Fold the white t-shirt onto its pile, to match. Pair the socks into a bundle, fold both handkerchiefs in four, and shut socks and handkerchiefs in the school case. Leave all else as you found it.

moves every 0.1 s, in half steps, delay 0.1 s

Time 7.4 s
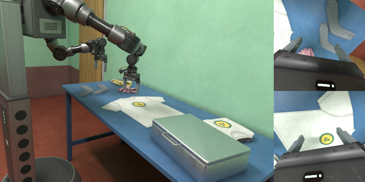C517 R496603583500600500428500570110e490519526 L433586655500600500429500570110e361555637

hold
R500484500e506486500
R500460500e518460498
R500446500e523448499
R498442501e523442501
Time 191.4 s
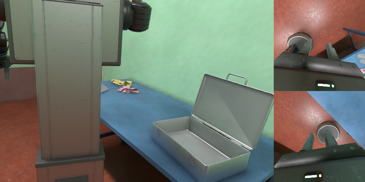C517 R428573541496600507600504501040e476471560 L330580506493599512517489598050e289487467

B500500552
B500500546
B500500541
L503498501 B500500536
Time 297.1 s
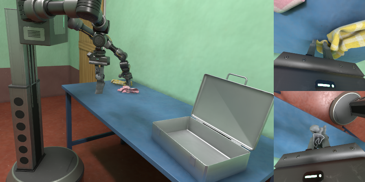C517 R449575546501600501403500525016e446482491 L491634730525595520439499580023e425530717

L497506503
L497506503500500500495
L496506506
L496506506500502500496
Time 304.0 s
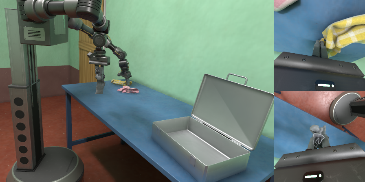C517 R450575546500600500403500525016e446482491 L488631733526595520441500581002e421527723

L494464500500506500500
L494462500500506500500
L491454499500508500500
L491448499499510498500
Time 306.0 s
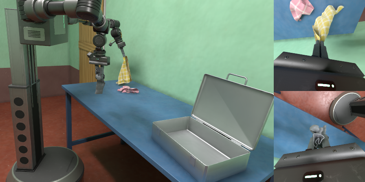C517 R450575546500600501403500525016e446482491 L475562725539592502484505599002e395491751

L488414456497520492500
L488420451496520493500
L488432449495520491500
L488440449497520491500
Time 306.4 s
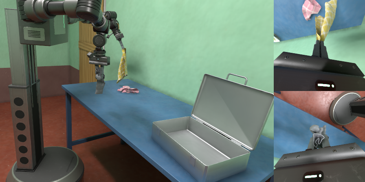C517 R450575546500600501403500525016e446482491 L472542714545589493501507600002e391485752

L488450449497518491500
L488458445497518491500
L489460441495518491500
L488462437496518493500e507480496
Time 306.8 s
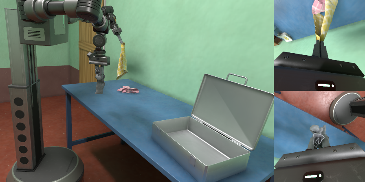C517 R450575546500600500403500525016e446482491 L469533704550585486513508599002e390483752

L488462430496518493500
L490462425494518494500
L491466423492518494500
L491466421494516494500
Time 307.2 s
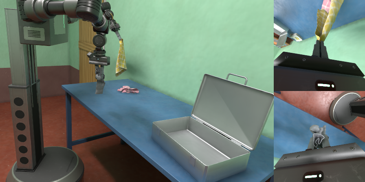C517 R450575546500600500403500525016e446482491 L467524690552582476526511596002e393479751

L489470415492516494500
L491470410491518492500
L492474406491518492500
L491476404490518495500e546484472
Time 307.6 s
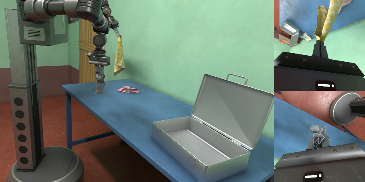C517 R450575546500600500403500525016e446482491 L465517670553577464540515590002e403476746

L492478399490518495500e550480467
L492480398489518493500
L492484393487518494500
L492488391487516494500
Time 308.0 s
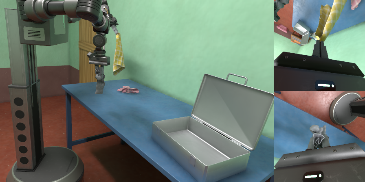C517 R450575546500600500403500525016e446482491 L463513648550572452552519583002e415473738

L493492389487516494500
L493494391487516494500
L496496432
L498498475
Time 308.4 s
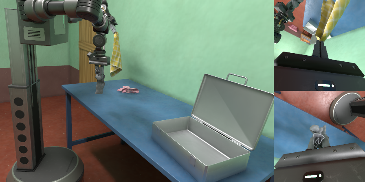C517 R450575546500600500403500525016e446482491 L462511625547565441562523575002e428473726

hold
hold
hold
hold
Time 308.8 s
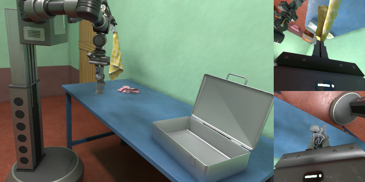C517 R450575546501600500403500525016e446482491 L462511624547565440562523575002e428473725

hold
hold
hold
hold
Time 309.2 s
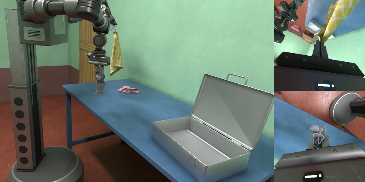C517 R450575546500600501403500525016e446482491 L462511624547565440562523575002e428473726

hold
hold
hold
hold
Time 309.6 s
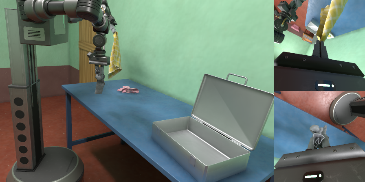C517 R450575546500600500403500525016e446482491 L462511624547565440562523575002e428473726

hold
hold
hold
hold
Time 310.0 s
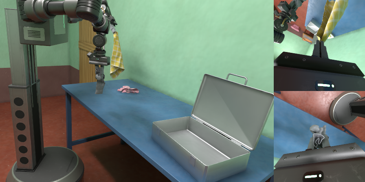C517 R450575546500600501403500525016e446482491 L462511624547565440562523575002e428473726

hold
hold
hold
hold
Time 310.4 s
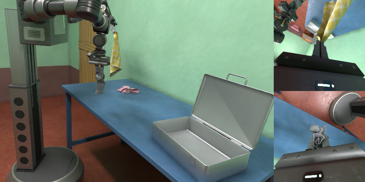C517 R450575546500600501403500525016e446482491 L462511624547565440562523575002e428473726

hold
hold
hold
hold
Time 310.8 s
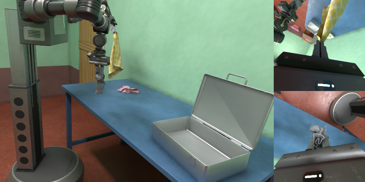C517 R450575546500600501403500525016e446482491 L462511624547565440562523575002e428473726

hold
hold
hold
hold
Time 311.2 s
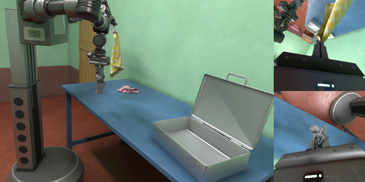C517 R450575546500600501403500525016e446482491 L462511624547565440562523575002e428473726

hold
hold
hold
hold
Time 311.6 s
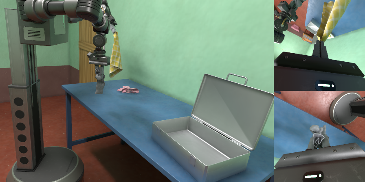C517 R450575546500600501403500525016e446482491 L462511624547565440562523575002e428473726

hold
hold
hold
hold
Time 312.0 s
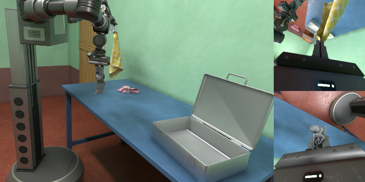C517 R450575546500600501403500525016e446482491 L462511624547565440562523575002e428473726

hold
hold
hold
hold
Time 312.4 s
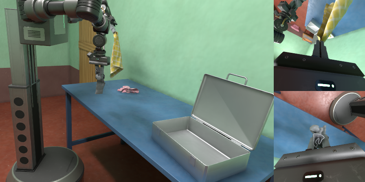C517 R450575546500600501403500525016e446482491 L462511624547565440562523575002e428473726

hold
hold
hold
hold
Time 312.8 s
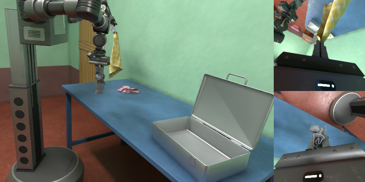C517 R450575546500600501403500525016e446482491 L462511624547565440562523575002e428473726

B500500499
B500500493
B500500484
B500500473
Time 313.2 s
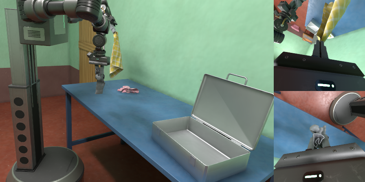C517 R449575546500600500403500526016e445482490 L462511623547565440563523574002e429473725

R499500496 B500500463
R498500494500500500497 L500500494500502500500 B500500454
Le497496503 B500500447
R499500498500502500497 B500500439
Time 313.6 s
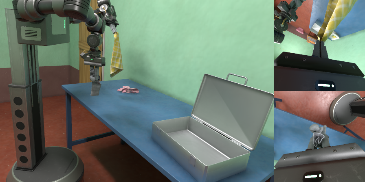C517 R443575534500600500406500535015e434482480 L464511611540565435570524567002e442473715

B500500433
R497500499500500500497 B500500427
R497500499 B500500423
R497500499500500500497 B500500420
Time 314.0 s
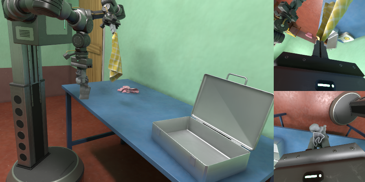C517 R429575516500600500415500553015e408482464 L464511586526565428582524552002e462472694

B500500419
R500498500500502500497 B500500420
B500500421
R500500500499500498497 B500500424
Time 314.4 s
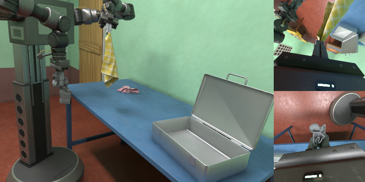C517 R406575497500600500431500572015e374482452 L458511557508565424592524530002e482472662

R498500501 B500500428
R498500501500500500497 B500500434
B500500439
R501498502500500500497 B500500447
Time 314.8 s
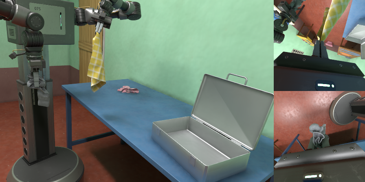C517 R380575485501600500450500587015e334482449 L444511530490565425597524507002e494472623

B500500456
R503500501500500500497 B500500464
R503500501 B500500474
R503500501500500500497 L501500504 B500500484
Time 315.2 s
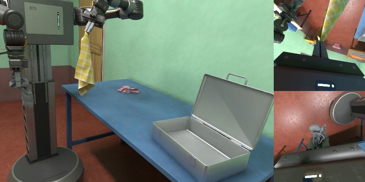C517 R366575481501600500461500592014e320482450 L436511519481565426597524496002e496472609

R503498503 L503500503
B505500500
B513500501
B522500500
